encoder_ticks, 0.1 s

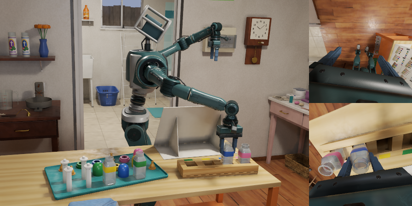R joints 72 80 -86 64 -87 76 66, 397 -629 104, 0 0 -100, -99 -15 0, 49. L joints 114 30 -82 74 -74 115 -131, 494 176 448, 0 0 -100, 0 -100 0, 110. Torso joints 480. Base. Camera -48 -2035 689, 6 97 -25, 100 -6 3
2870,2954,1064,2777,1063,2914,2795,49,3350,2388,1121,2885,1205,3359,557,110,480,0,0,2048

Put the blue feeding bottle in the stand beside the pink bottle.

2854,2944,1060,2764,1070,2893,2790,40,3350,2388,1120,2885,1205,3359,557,110,480,0,0,2048
